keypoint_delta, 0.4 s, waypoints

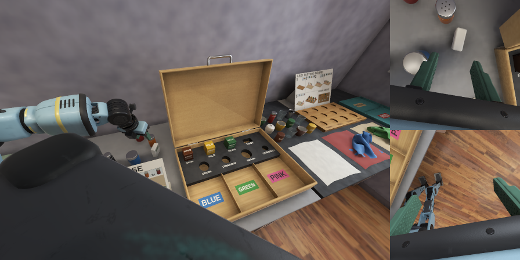R 564 210 87, 0 100 0, 90 0 -43, 110. L -253 459 441, 6 94 33, 99 0 -16, 50. Base. Head 26 43. Camera 1447, 0 68 73, 100 0 0

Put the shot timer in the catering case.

R500500500 L514569520500499502500499501 B500500500 E500500
